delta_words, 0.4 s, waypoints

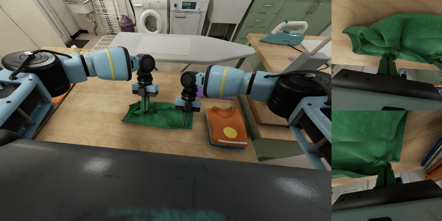R 94 493 243, -7 81 -59, 99 0 -12, 4. L -100 463 314, -5 87 -49, 97 -7 -23, 4. Base. Head 6 57. Camera 1331, 0 84 54, 100 0 0

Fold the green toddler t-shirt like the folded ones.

R right 1 down 11 away 10 tipnear 7 tipleft 1 open 1 L right 1 down 30 away 16 tipnear 5 cw 2 open 1 B500500500
